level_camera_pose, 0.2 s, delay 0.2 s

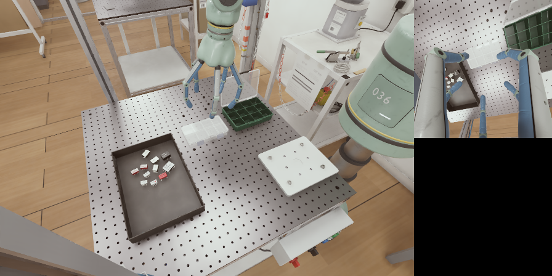R 8 406 486, -10 99 0, 65 7 -76, 113, tips 0 -63 192, 59 -19 191, 37 50 191, -37 51 191, -59 -19 192. Camera 1494, 0 77 64, 100 0 0
R502601371490599500565507424113t500500500i500500500m500500500r500500500l500500500

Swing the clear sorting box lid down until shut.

done
